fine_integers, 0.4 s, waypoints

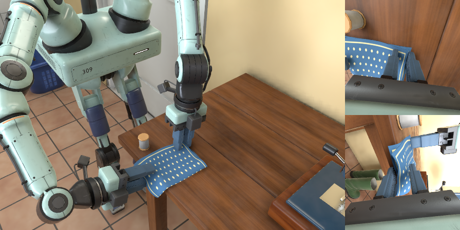R 495 -173 1, 7 97 -24, 2 24 97, 30. L 472 -42 15, -1 -9 -100, 11 99 -9, 21. Camera 906 -421 591, -60 48 -64, 62 78 0
49507,-17301,69,821,24390,19120,3043,47193,-4168,1476,-1696,-31295,1400,2057

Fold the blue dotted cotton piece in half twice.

49358,-18049,1215,1092,24273,19033,1993,47201,-4132,1354,-1702,-31291,1391,2075
